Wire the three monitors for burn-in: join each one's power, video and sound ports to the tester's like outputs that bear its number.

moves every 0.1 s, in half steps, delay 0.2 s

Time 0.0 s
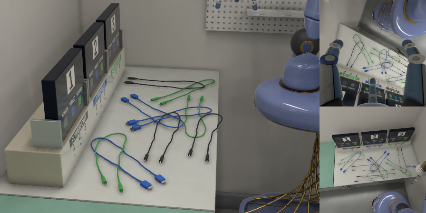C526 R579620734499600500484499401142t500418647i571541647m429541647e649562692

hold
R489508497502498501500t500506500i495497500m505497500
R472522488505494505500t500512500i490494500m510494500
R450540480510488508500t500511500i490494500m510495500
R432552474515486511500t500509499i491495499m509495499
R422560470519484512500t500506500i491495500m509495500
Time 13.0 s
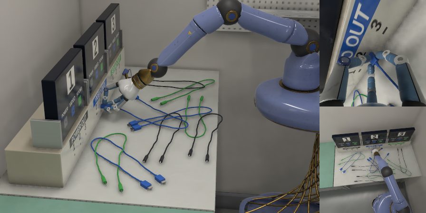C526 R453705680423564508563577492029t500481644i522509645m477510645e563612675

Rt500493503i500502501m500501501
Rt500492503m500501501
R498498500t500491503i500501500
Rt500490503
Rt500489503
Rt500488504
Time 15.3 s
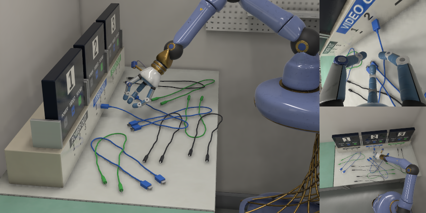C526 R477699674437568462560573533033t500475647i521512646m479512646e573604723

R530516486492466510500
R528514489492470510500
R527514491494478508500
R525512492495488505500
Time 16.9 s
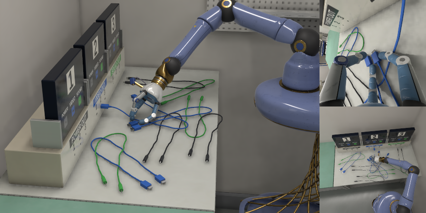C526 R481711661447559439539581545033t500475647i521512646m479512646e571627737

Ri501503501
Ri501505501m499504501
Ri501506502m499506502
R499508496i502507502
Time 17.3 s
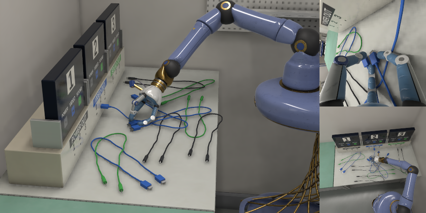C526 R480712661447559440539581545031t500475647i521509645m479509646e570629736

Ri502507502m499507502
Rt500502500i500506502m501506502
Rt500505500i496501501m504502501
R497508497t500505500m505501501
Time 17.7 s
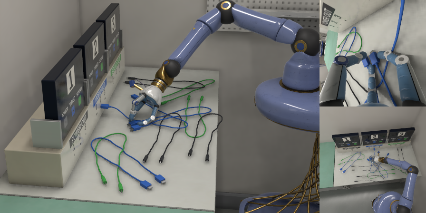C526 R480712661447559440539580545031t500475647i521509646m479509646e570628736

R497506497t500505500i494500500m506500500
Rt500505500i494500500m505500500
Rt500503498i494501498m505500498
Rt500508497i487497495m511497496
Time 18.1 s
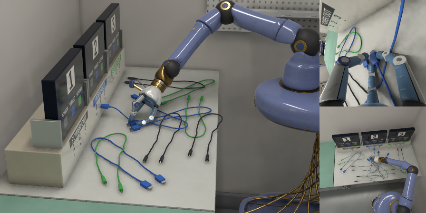C526 R480712661447559440539580545021t500482647i519506647m483507647e569629735

Rt500511495i482494491m517493492
Rt500511495i480494491m518493491
hold
Rt500502499i482498493m515496493
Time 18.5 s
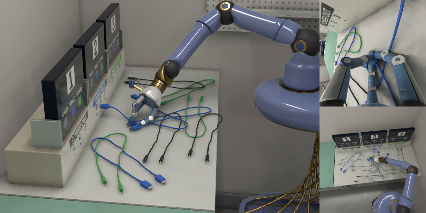C526 R480713661447559439539581545012t500491643i517502646m485504646e569629735

Ri483498493
Rt500501500
R500496500i484499493m514496494
R500488500i484499494m513497494
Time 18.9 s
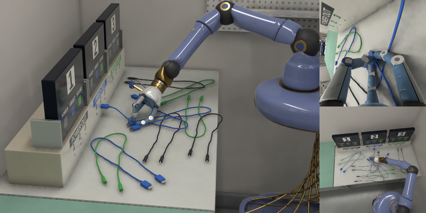C526 R480713661447559439539581545011t500492642i517502646m485504646e569629736

R502480500t500500501i485499494
R502474501t500499501i486500495m512498495e502474493
R500472502i487500496m511498496e504468491
R500472500t500498501i489501497m510499497e503468489
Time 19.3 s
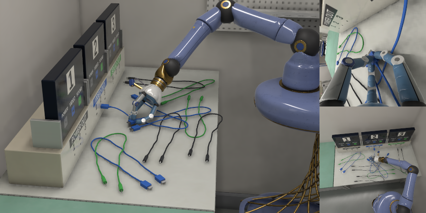C526 R480710661447559439539581545011t500492643i517502646m485504646e570627735

R500480498t500497501i490501497m508500497
R500490498t500496502i492502498m507500498
Rt500494503i497503500m503503500
Ri496503500
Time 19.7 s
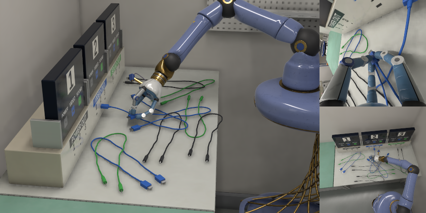C526 R480705661447559439539581545014t500490644i517504647m484505647e571621734

Ri495503499m504503499
Ri494503498m505501499
Ri493503498m506500499
Ri492502497m507499498
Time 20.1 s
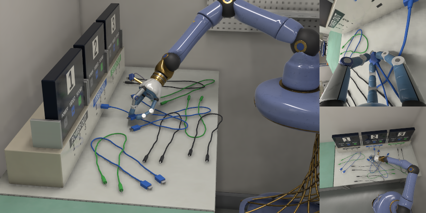C526 R480705661447559439539581545019t500485647i517508648m483509648e571621733

hold
Ri491499497m508498497
Rm509498497
Ri490498497m510498496
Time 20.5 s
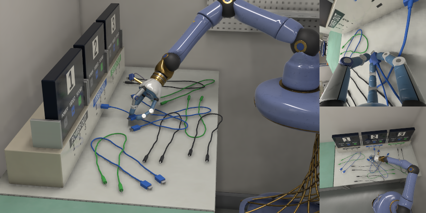C526 R480705661447559439539581545020t500485647i517510648m483510648e571621733

R504500499i490498496m510497496
Ri489498496m511497495
R504500499m511497495
Ri488498495m512497495
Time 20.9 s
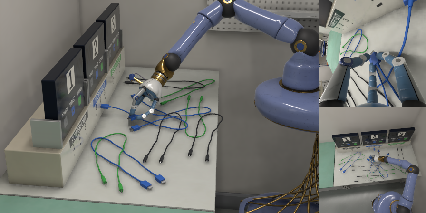C526 R481705661447559439539581545019t500485647i516509648m483509648e571621734

Rm512497495
Ri487497495
Ri486497495m513497495
Ri486497494
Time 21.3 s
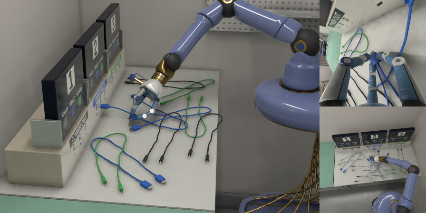C526 R481705660447559439539581545019t500485647i517509648m484508647e571621734

Ri485497494m514497494
Ri485498493
Ri484498493m515497494
hold
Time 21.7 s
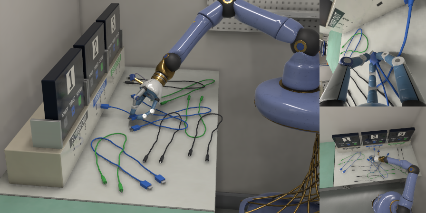C526 R481705661447559439539581545018t500485647i516508648m484508647e571621734

Ri484498493m516497493
Ri483498493m517497493
Rt500502499i491498496m509498496
Rt500506497i489496495m511496495
Rt500510495i484493492m516493492
Rt500511494i480491489m519491489
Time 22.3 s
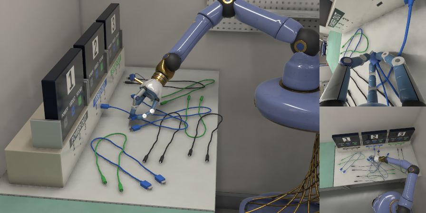C526 R481705661447559439539581545017t500486646i516507647m484508647e571621734

Rt500507496m519492490
Rt500504498
Rt500503499i480495490m519495491
R499500504500502500500
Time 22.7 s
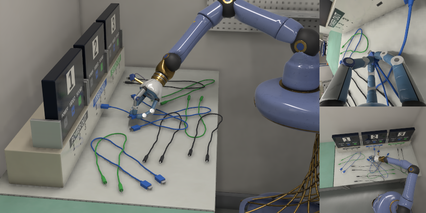C526 R481705661447559439539581545010t500494642i516503646m484504646e571621734

R497498511500508500500i480496490
R493498522501514498500
R492498533501520498500
R489498540501526498500m518495491
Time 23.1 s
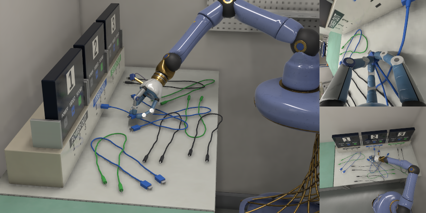C526 R480705662446559441540581544010t500494642i516503646m484504646e571621735

R485496547501530498500i481496491
R484496551503532497500
R485496555503534497500i481497491
R483494556501534498500m518496492
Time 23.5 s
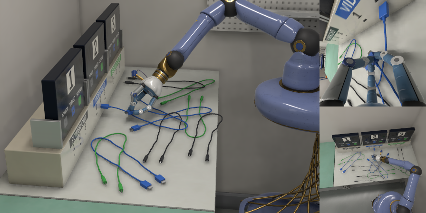C526 R477705672436561454550579535010t500494642i516503646m484504646e574622740

R482494554501534498500
R482494552501534498500t500502499
R482494552501534498500
R477498549501534496500
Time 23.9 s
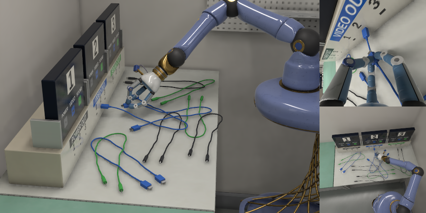C526 R474704683429563469558578524009t500494642i516503646m484504646e576623742

R467502541501534496500m518496492
R460504531501532498500i482497491
R461504518500526498500m518497492
R464504511500518498500i482498492
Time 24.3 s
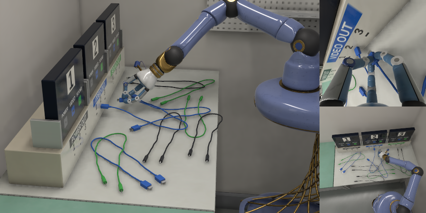C526 R467704694425565490565576507010t500494642i516503646m484504646e574624739

R468504506502510500500e483516480
R480502503
R492500500
hold
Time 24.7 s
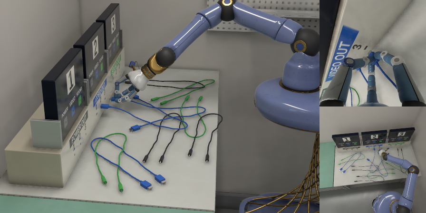C526 R460705697425566498566575500009t500494642i516503646m484505646e570627735

hold
R494500500497502505500t500501500
R487498499494504508500i482499492
R485498499493504506500t500501499
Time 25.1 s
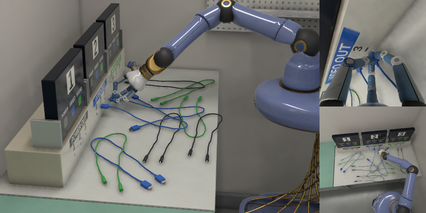C526 R460705697425566499566575500009t500494642i516503646m484505646e570627735

R487498499497502503500t500501499m517497492
R489498499i483499493m516497493
R490498502i482499492m517497492
Ri481497491m518496491
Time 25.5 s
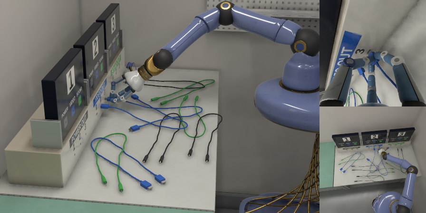C526 R457705697422563498563577496010t500495642i516504647m484505646e569630735

Rt500501500m519495491
R496500499i480496490
Rt500502499m520494490
Rt500501499m519495490
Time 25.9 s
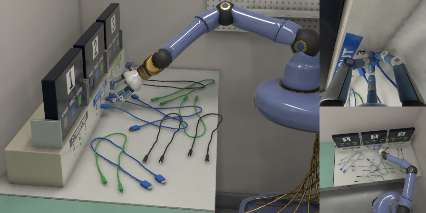C526 R456704697422563498563577496009t500495642i516505647m484505646e569630734

R492500502i481496491m519495491
R490500502
R488502501i480496490m520495490
R488500501i479495489m521494489
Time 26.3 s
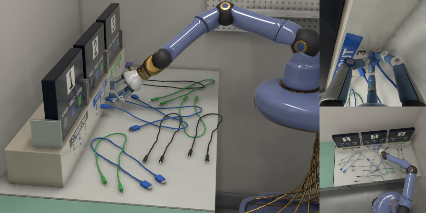C526 R456704697422563498563577496009t500495642i515505646m484506646e569630734

R486500501t500501500i478495489
R484500502t500502499i477494488m522493488
Rt500503499m523492488
hold
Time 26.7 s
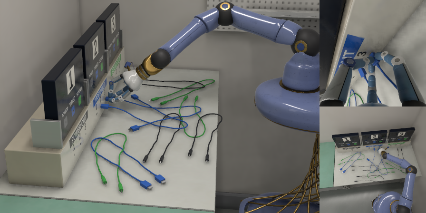C526 R455704697423563498563577496009t500496641i515505646m484506646e568630733

hold
Rt500501499m522493488
R496500501t500499500i478495489m521494489
R502500501i479495490m521494490
R504500501m521494489
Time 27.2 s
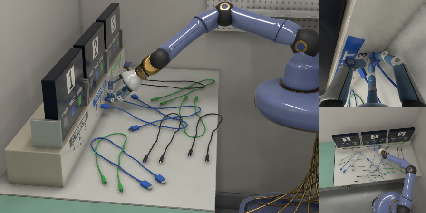C526 R454704697423563498563577496008t500497641i515505646m484506646e568630733

R504500499t500502499i477495488m523494488
Rm524493487
Rm524494487
Ri477496488m523495488
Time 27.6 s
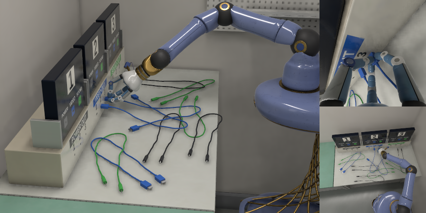C526 R455705697422563498563578496009t500495642i515504646m484505646e568630734

Rt500501500i488497495m512497495
Rt500500499i499500500m500500501
Rt500499500i501501500m499501500
Rt500498500i501501500m499501500
Rt500497500i501502499m499501499
Rt500497500i502502499m498502499
Rt500488503i506507500m493507500
Rt500482504i508508500m491508500
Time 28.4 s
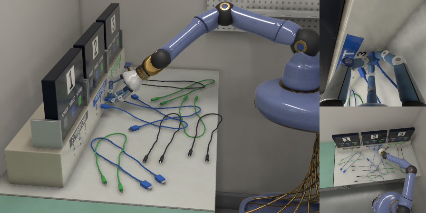C526 R455705697422563498563578496015t500492642i518505646m481506646e568630734

Rt500484503i506507500m495506500
Rt500490502i503504500
Rt500493502m500502500
Rt500492502
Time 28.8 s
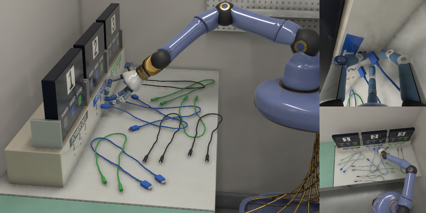C526 R455705697422563498563578496037t500477645i525513646m475513646e568630734

Rt500491502
Rt500490503
Rt500490503
Rt500489503
Rt500489503
R502492501t500498502i496499500m504498500
R510480500t500504500i490495497m510495497
R528466497500496500500t500517493i477487488m523487488
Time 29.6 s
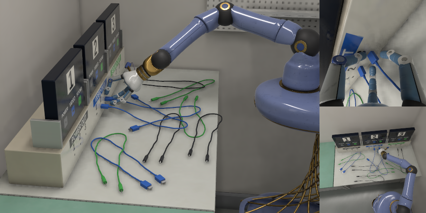C526 R456705697422563498563577496039t500475645i525514646m475514646e568630734

R552456493501488498500t500529485i467481477m533481477e534452531
R571456478501478498500t500495503i507504504m493504504
R580468455501470498500
R579484435501464498500
